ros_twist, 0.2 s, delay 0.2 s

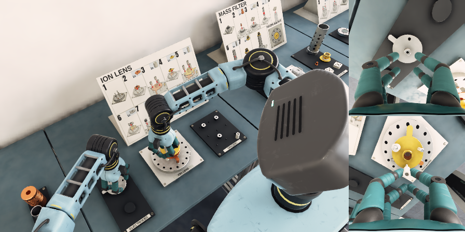R 442 42 114, 0 0 -100, -82 -57 0, 8, tips 18 -12 130, 19 12 130, -19 7 128, -19 -5 128. L 466 222 57, 0 0 -100, 62 -78 0, 30, tips 19 23 131, 19 -23 131, -19 -23 131, -19 22 131. Base. Camera 11 264 892, 54 -34 -77, -57 -82 -4

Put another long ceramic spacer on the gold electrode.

right_twist: {linear: {x: 0.002, y: 0.003, z: -0.036}, angular: {x: 0.00, y: 0.00, z: 0.00}}
right_gripper: {position: 0.000}
right_thumb: {thumb_x: 0.000, thumb_y: 0.000, thumb_z: 0.000}
right_index: {index_x: 0.000, index_y: 0.000, index_z: 0.000}
right_middle: {middle_x: 0.000, middle_y: 0.000, middle_z: 0.000}
right_ring: {ring_x: 0.000, ring_y: 0.000, ring_z: 0.000}
left_twist: {linear: {x: 0.000, y: 0.000, z: 0.000}, angular: {x: 0.00, y: 0.00, z: 0.00}}
left_gripper: {position: 0.030}
left_thumb: {thumb_x: 0.000, thumb_y: 0.000, thumb_z: 0.000}
left_index: {index_x: 0.000, index_y: 0.000, index_z: 0.000}
left_middle: {middle_x: 0.000, middle_y: 0.000, middle_z: 0.000}
left_ring: {ring_x: 0.000, ring_y: 0.000, ring_z: 0.000}
cmd_vel: {linear: {x: 0.000, y: 0.000}, angular: {z: 0.00}}
